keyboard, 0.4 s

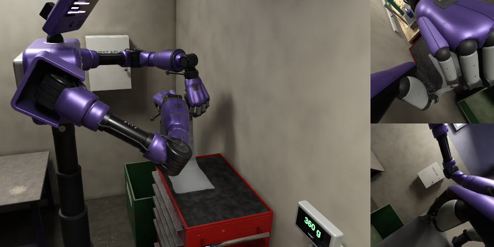R -117 661 1835, 11 80 59, -47 -48 74, 0, tips 27 75 216, 36 98 219, 6 97 220, -22 92 213, -48 95 191. L 46 663 1886, -5 87 50, -38 -47 79, 0, tips 26 -69 217, 37 -91 220, 7 -88 218, -22 -88 213, -48 -91 191. Camera 1049, 1 36 93, 100 -1 0

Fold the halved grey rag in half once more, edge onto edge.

R> d9 f32 s30 thumb -1 -1 1 index 1 1 0 L> d10 f33 s33
